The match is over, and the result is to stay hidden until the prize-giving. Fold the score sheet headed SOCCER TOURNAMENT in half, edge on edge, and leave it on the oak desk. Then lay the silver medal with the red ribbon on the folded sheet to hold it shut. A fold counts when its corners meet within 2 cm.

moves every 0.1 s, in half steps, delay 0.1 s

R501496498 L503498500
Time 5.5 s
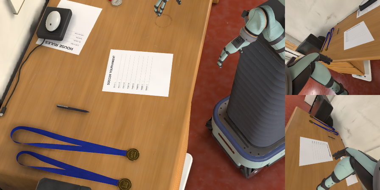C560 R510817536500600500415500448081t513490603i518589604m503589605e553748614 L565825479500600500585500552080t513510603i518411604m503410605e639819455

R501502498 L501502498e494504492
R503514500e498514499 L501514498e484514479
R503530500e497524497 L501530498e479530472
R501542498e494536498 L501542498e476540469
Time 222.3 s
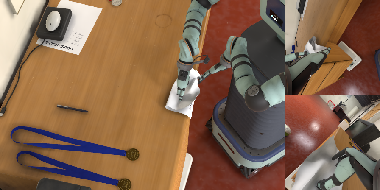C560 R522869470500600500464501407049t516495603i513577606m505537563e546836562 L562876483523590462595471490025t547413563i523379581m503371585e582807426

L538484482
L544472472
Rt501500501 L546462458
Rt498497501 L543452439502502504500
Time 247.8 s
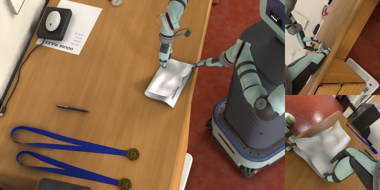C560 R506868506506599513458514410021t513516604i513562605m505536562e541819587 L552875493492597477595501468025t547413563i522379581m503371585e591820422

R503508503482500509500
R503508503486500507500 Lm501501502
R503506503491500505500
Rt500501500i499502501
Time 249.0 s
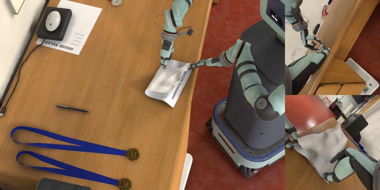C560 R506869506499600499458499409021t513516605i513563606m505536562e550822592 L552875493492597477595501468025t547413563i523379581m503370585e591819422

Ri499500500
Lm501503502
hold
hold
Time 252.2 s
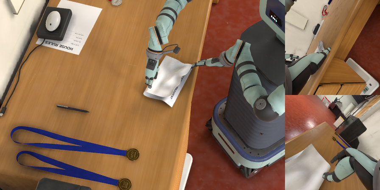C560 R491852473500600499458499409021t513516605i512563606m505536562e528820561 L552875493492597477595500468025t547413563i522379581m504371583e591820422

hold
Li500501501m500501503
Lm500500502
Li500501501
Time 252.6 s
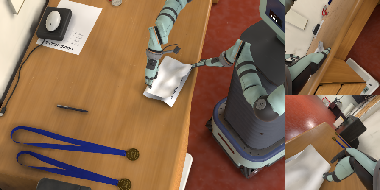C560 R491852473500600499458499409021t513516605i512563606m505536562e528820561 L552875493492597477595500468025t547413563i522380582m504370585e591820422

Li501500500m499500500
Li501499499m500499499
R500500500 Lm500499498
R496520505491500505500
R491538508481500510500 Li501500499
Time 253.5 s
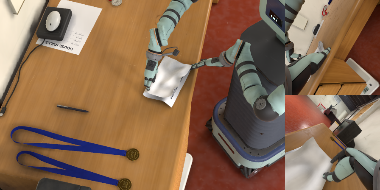C560 R489860474494599486459484410021t513516605i512563606m505536562e535826566 L552875493492597477595501468025t547413563i522380582m503371585e591820422

R503522497505500497500 Li501499498m500499496
R501520498514500493500
R501518498516500493500 Li501499498m500500498
R501516498516500493500 Li501499498m500501502
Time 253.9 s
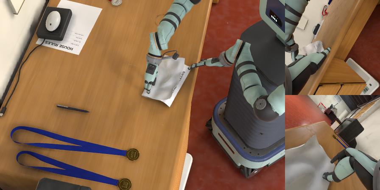C560 R489866474496599489458488410021t513516605i512563606m505536562e535827564 L552875493492597477595500468025t547413563i522380582m503370584e591820422

R503508497514500496500 Li501500497m500500501
R503504497510500498500 Li501499497m500501503
R501504498 Li501499496
Li500500498
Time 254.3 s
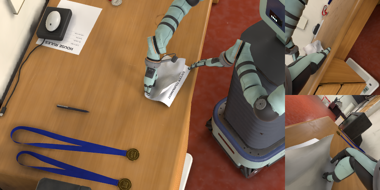C560 R489869474499600499458499409021t513516605i512563606m505536562e533826560 L552875493492597477595500468026t547413563i523379580m503370584e591820422

Rt500500499 Li499502502
Ri501499499 Li499501503m501502502
Li500501503
Li500501503
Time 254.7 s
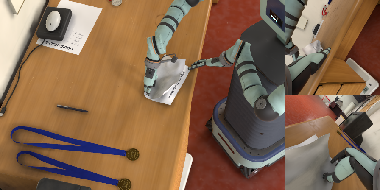C560 R489869474500600500458500409021t513516604i512563605m505536562e532826560 L552875493492597477595500468025t547413563i523380580m503370585e591820422

Li500499500
Rt500505500i500495500m500500499 Li500501501m501502502
Rt501509499i501491499m500500497 Li500501501
Rt501511499i501490499
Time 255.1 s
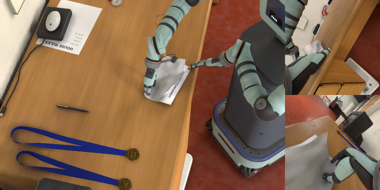C560 R489869474500600500458500409022t513516604i513563605m505536562e532826559 L552875493492597477595500468026t547413563i523379581m504371585e591820422

Rt501511499i501491499m500500497 Lm501502502
R503502500t500507499i500496499m500500497
R503502500500500500500i500499500
Rt500502500i500501501m500500497 Lm501502502
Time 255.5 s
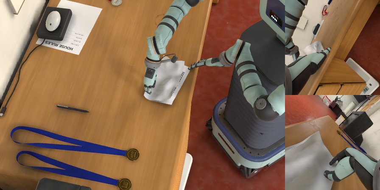C560 R489869474500600500458500409010t513523604i514553604m505536558e532826560 L552875493492597477595500468025t547413563i522379581m503371585e591820422

Rt500501500i500502501m500500499
hold
Ri499503501m500500502
Rt499500501m500500503 Lm501502503
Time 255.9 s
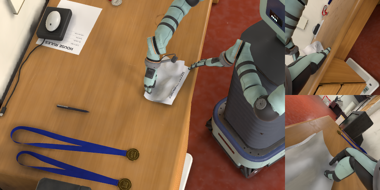C560 R489869474500600500458500409010t513523604i514553604m505536556e532826560 L552875493492597477595500468025t547413563i522379581m503371585e591820422

hold
Rm500500502 Li500501502
Rt500501500i500502500m500500502
Li500501501
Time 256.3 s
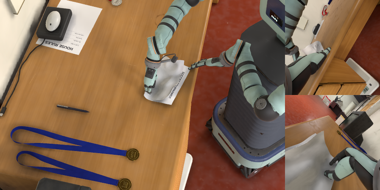C560 R489869474500600500458500409010t513523604i513554605m505536559e532826560 L552875493492597477595500468025t547413563i522379581m503371585e591820422

Li500503503
Li500504504
Rm500500501 Li500500499
hold
Li501499498
Li501499498
R500500500t500497500i499504501 L505496497503500497500i501499498
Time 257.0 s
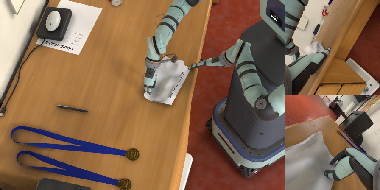C560 R489869474500600500458500409010t513523604i513554604m505536561e532826559 L552875493491597478595501468024t547413563i522381583m503372586e591820422

R500496500t500489501i499513502m500500501 L512490495505500497500i501499497m501502501
R501486498t499482501i499519501 L526486485i501499497e506494477
R503478500t500481500i500519500 L542482475501500498500i500500499m500499499e514496468
R497466503t500488499e496494499 L540476458e519492453
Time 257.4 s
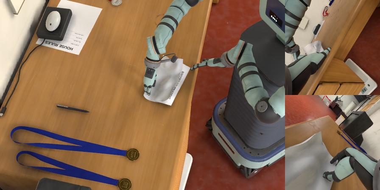C560 R489868474500600500458500409029t513511605i512569606m505536562e532825560 L556873490493598480595500468023t547413563i523381584m504374588e593819417

R492454504t500495499 L529472441i499500500m499498498e519480437
R486442507i500501500 L517470423500502500500i500497496e519466425
R481432510 L509470411500504500500e524452416
R488426527 L500472406498506499500e530440415
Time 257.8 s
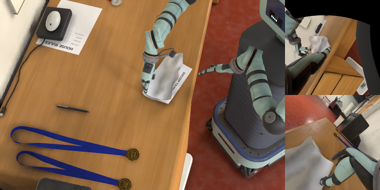C560 R487859475500600500458500409041t513503604i513576605m505536562e530822561 L561868479493598481595501467023t547413563i522383586m504371586e597815406

R497424547 L496474405498508499500e534430419
R516444568 L490474406500510500500e537426424
R534470584 L485476406500510500500e542426431
R543486591 L483478408500510500500e546428442
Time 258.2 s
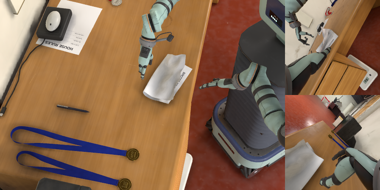C560 R486845484499600500458499409041t513503604i513576605m505536562e527815571 L560863458492598481592500461024t547413563i522382585m503371585e604801387

R545490593 L483478408500510500500e547428451
R546492591 L485480412498510499500
R549496591 L488484422500508500500
R556502586 L491488451500504500500
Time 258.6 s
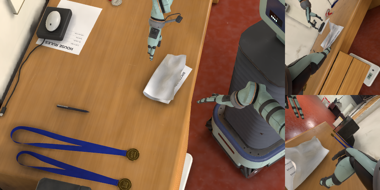C560 R496842504499600499458499409041t513503604i513576605m505536562e537810591 L556859438490598482589500454024t547413563i522382585m503371585e615786376

R564510580e574480570 L497494482
R570520572e582492561 L501498498500500500500
R574526565e586496554
R576528559 L503498500
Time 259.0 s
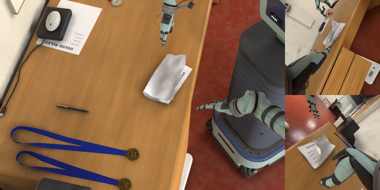C560 R509844522499600499458499409041t513503604i513576605m505536562e553805607 L554857432490598482588500452024t547413563i522382585m503371585e618781374

R570526554
R547518537
hold
hold
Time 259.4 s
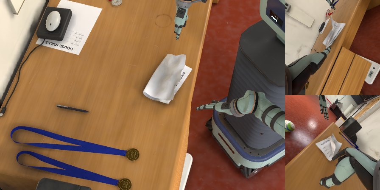C560 R522850533499600499458499409041t513503604i513576605m505536562e571804616 L554857432490598482588500452024t547413563i522382585m503371585e618781374

hold
R503498500500502500500
R504496501
hold
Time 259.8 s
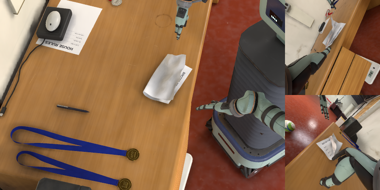C560 R523850533500600500458500409041t513503604i513576605m505536562e571804616 L554857431490598482588500452024t547413563i522382585m503371585e618781374

L504498498
hold
L503498500
hold
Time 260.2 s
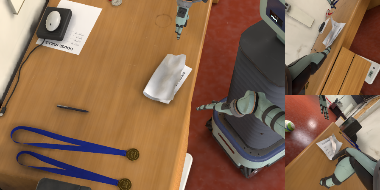C560 R523850533500600500457500410041t513503604i513576605m505536562e571804616 L554857431490598482588500452024t547413563i522382585m503371585e618781374

hold
R499474476500504500500
R497450451500510500500
R493442434500512500500e420500467
R489446423500512500500e406504453
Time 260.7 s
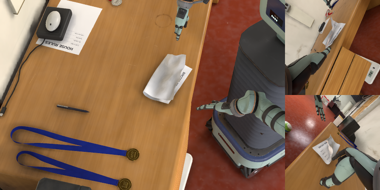C560 R522844526500600500453500412041t513503604i513576605m505536562e565803614 L555857431490598482588500452024t547413563i522382585m503371585e618781374

R484466413500508500500e401516435
R478488408500504500500e409532418
R475500406e423544409
R475506408e439546407
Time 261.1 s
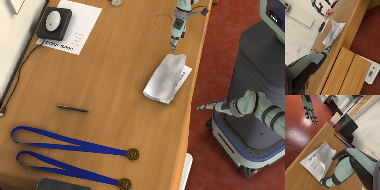C560 R517838507500600501448501415041t513503604i513576605m505536562e544806600 L554857431490598482588500452024t547413563i522382585m503371585e618782374

R483522421e466548419
R492538438
R501548464
R507550485
